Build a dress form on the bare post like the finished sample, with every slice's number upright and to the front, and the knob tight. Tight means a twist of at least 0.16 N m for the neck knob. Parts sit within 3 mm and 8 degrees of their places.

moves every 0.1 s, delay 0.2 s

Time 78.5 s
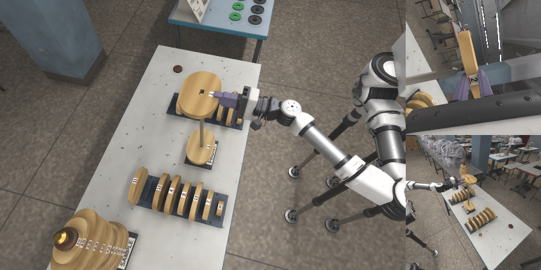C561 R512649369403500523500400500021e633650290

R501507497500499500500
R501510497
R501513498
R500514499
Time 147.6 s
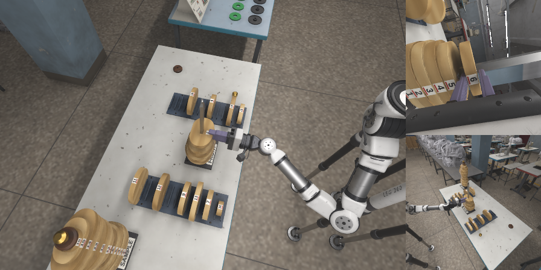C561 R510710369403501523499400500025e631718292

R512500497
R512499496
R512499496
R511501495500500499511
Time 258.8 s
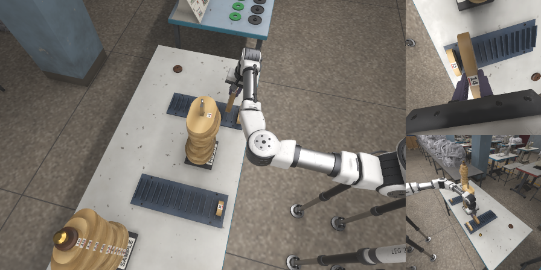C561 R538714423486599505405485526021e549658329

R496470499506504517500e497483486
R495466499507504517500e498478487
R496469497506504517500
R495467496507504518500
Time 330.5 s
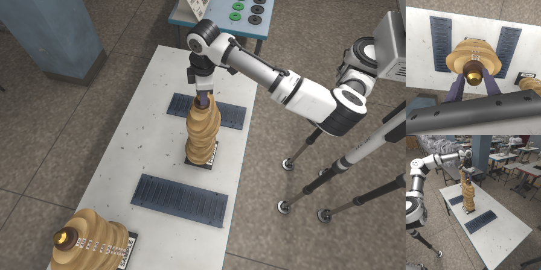C561 R504654371500600501522501402039e583613331

R500500500500444500500e500501500
R500501500500444500500
R500501500501444500500e500501499
R500500500501444500500
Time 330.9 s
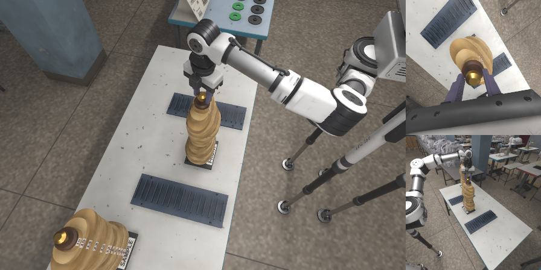C561 R504654371500600500584500446039e583613331

R500500500501444499500
R500500500500451499500
R500500500500462500500
R500500500500476500500
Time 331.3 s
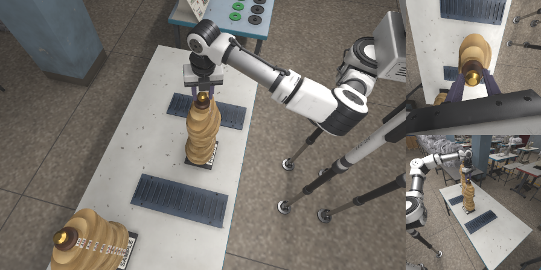C561 R504654371500600501598500521039e584612331

R500500499500489500500
hold
hold
hold
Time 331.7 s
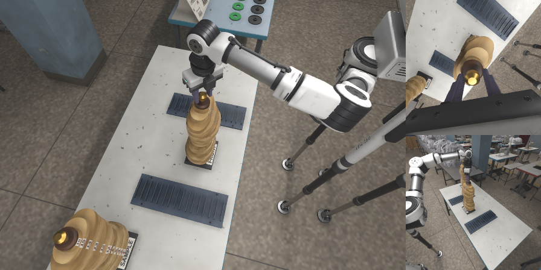C561 R504654371500600501583500555039e584610332

R499500500
R498500500500500500461
hold
hold
hold
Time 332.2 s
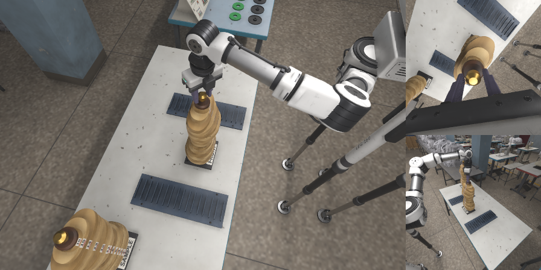C561 R504654371499600501583500556039e584610332

hold
hold
R500500500500501500500
R500500499500508500500
R500500499500518500500
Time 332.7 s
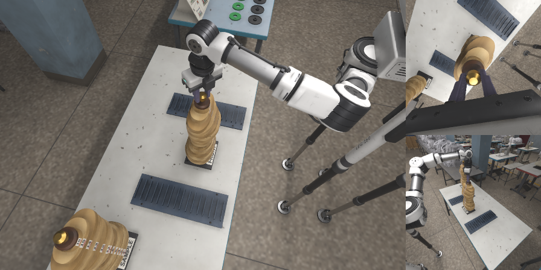C561 R503654371500600501583500556029e584610332

R500500500500532500500e498506498
R500500500500542500500
R500500500500548501500
R500500500500549501500e496512496
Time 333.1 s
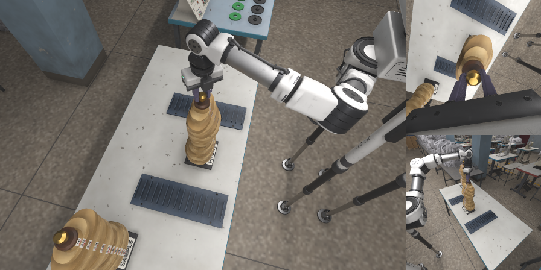C561 R504654371500600501594500535029e583611332

R500500500500549500500
R500500500500549500500e496510498
R499500500500549501500
R499500500500549501500e496509499
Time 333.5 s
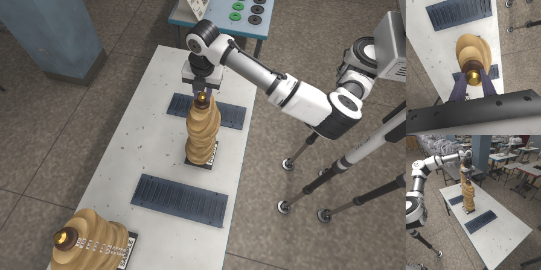C561 R504654371500600501595500469029e582616330

R499500500500549501500
R500500501500549501500
R500500501500548501500e497510498
R500500501500549500500e499505499
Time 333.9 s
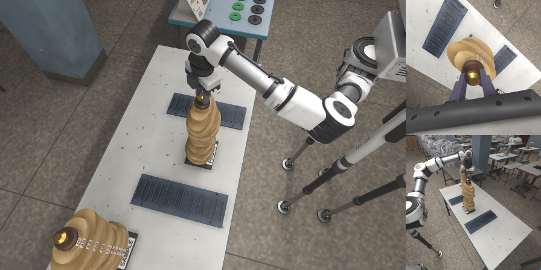C561 R504654371501600501554500416029e580620330

R499500500500549500500e503495500
R499500500500549500500e502496500
R499500501500549501500
R499500501500549501500e500500500
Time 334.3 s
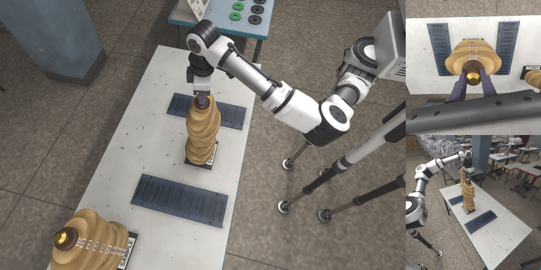C561 R504654371501600500489500401029e579622329

R499500501500549500500e502495501
R499501501500549500500
R499501501500549501500e498505499
R499500501500549501500e501499500
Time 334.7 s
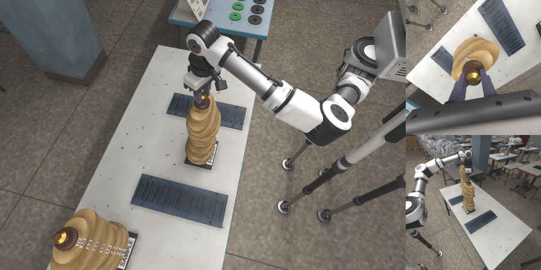C561 R503654370500600500429500429029e579622330

R499500502500549501500e503495500
R499500501500549500500e501499500
R500500501500549500500
R500500502500549501500e501501499
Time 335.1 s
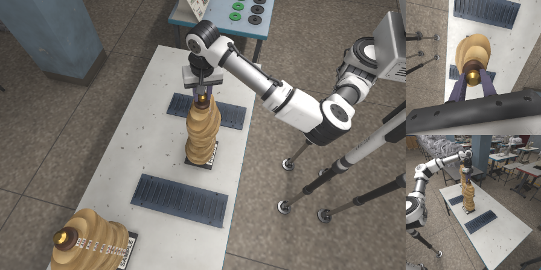C561 R503654370500600500401500489029e579622330

R500500502500549500500e503495500
R500500502500549500500
R500500501500549500500e499505499
R500500501500549500500e501500500
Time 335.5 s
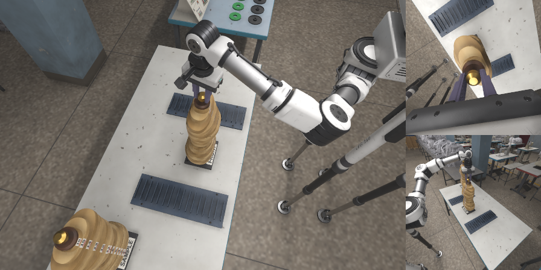C561 R503654371500600499416500554029e579622330

R500500501501549500500e503494500
R501501501500548500500
R501501501500539500500e499504499
R501501501500528500500
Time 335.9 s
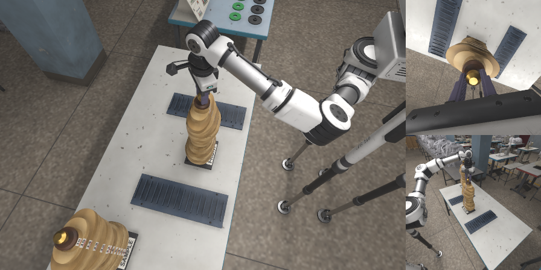C561 R503654371499600500469500595029e579622330

R501501501500515500500
hold
hold
hold
